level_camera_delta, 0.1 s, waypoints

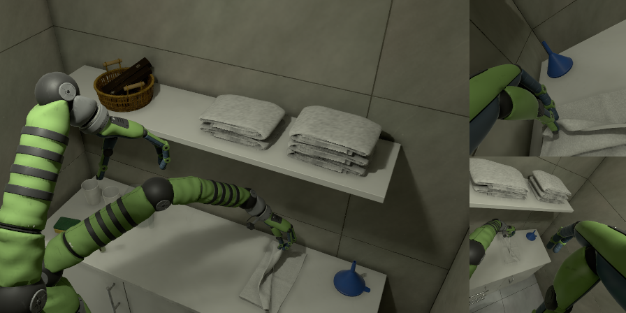R -232 659 786, 0 100 0, 94 0 34, 118, tips 15 -28 141, 23 110 144, 6 110 144. L 182 1327 1131, 17 99 -4, -97 17 20, 0, tips 15 -31 146, 23 -46 143, 7 -46 144. Camera 1414, 0 62 78, 100 0 0

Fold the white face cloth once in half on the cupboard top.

R500500500 L531520507498512494499t501485499i498508496m500504498
